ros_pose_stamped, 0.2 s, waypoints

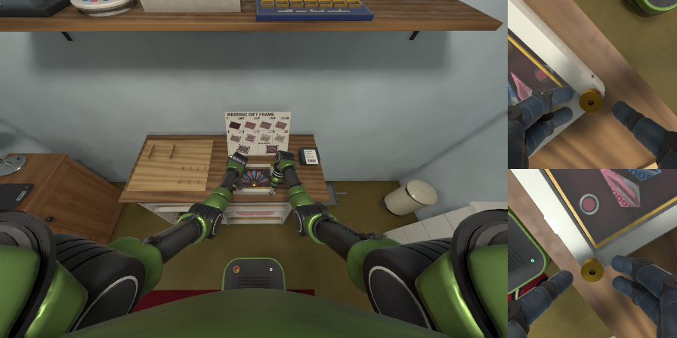R 559 -121 877, 5 -1 -100, 89 -45 5, 38, tips 0 -28 145, 12 27 146, -12 27 147. L 561 119 877, 5 -3 -100, -65 76 -5, 38, tips 0 28 145, 12 -27 146, -12 -27 147. Base. Head 0 57. Camera 129 -1 1786, 53 0 -85, 0 -100 0
right_pose: {position: {x: 0.5594, y: -0.1213, z: 0.8774}, orientation: {x: 0.852, y: 0.523, z: 0.020, w: 0.018}}
right_gripper: {position: 0.0377}
right_thumb: {thumb_x: 0.0000, thumb_y: -0.0280, thumb_z: 0.1454}
right_index: {index_x: 0.0115, index_y: 0.0266, index_z: 0.1461}
right_middle: {middle_x: -0.0115, middle_y: 0.0271, middle_z: 0.1465}
left_pose: {position: {x: 0.5607, y: 0.1187, z: 0.8767}, orientation: {x: -0.345, y: 0.938, z: -0.022, w: 0.016}}
left_gripper: {position: 0.0375}
left_thumb: {thumb_x: 0.0000, thumb_y: 0.0277, thumb_z: 0.1451}
left_index: {index_x: 0.0115, index_y: -0.0271, index_z: 0.1464}
left_middle: {middle_x: -0.0115, middle_y: -0.0268, middle_z: 0.1467}
base: {forward: 0.0000, left: 0.0000, turn_left: 0.000}
head: {pan: -0.002, tilt: 1.001}

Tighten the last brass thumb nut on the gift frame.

right_pose: {position: {x: 0.5574, y: -0.1233, z: 0.8774}, orientation: {x: 0.471, y: 0.882, z: 0.020, w: 0.013}}
right_gripper: {position: 0.0380}
right_thumb: {thumb_x: 0.0000, thumb_y: -0.0281, thumb_z: 0.1453}
right_index: {index_x: 0.0115, index_y: 0.0267, index_z: 0.1460}
right_middle: {middle_x: -0.0115, middle_y: 0.0272, middle_z: 0.1464}
left_pose: {position: {x: 0.5586, y: 0.1167, z: 0.8767}, orientation: {x: -0.772, y: 0.635, z: -0.015, w: 0.016}}
left_gripper: {position: 0.0370}
left_thumb: {thumb_x: 0.0000, thumb_y: 0.0278, thumb_z: 0.1450}
left_index: {index_x: 0.0115, index_y: -0.0273, index_z: 0.1464}
left_middle: {middle_x: -0.0115, middle_y: -0.0269, middle_z: 0.1466}
